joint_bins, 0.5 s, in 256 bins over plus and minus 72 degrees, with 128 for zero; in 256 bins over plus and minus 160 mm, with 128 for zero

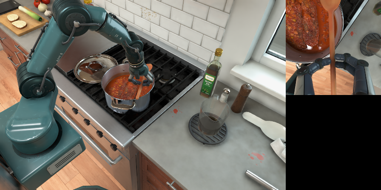R joints -49 69 33 105 2 31 32, 509 -12 219, 18 -5 -98, 59 -80 15, 6, tips 0 -12 108, 10 9 109, -10 8 108. Torso joints 903. Camera 20 -489 900, 48 47 -74, 69 -72 0

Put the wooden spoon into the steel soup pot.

106 133 144 130 95 116 150 0 128 126 130 128 130 130 128 130 130 130
